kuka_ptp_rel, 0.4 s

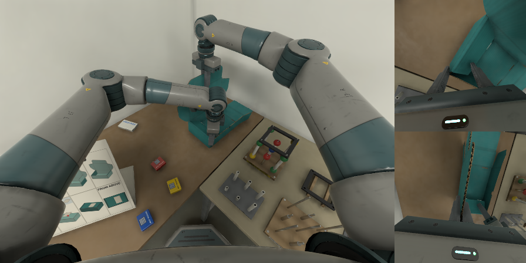R joints 94 10 -90 58 -88 95 -83, 744 -66 213, -2 -3 -100, -76 -65 4, 2. L joints 86 6 -100 96 -104 79 -5, 566 -88 65, 15 -2 -99, 98 -13 15, 66. Torso joints 757. Base. Head -2 50. Camera 131 -3 628, 64 -2 -77, -4 -100 0

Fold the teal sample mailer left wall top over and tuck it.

R: PTP_REL {A1 -0.01, A2 -0.07, A3 -0.01, A4 -0.18, A5 0.00, A6 0.01, A7 -0.12}
R: GRIP(0.1)
L: PTP_REL {A1 -1.13, A2 -0.19, A3 0.70, A4 -3.05, A5 3.23, A6 0.50, A7 -1.20}
L: GRIP(59.7)
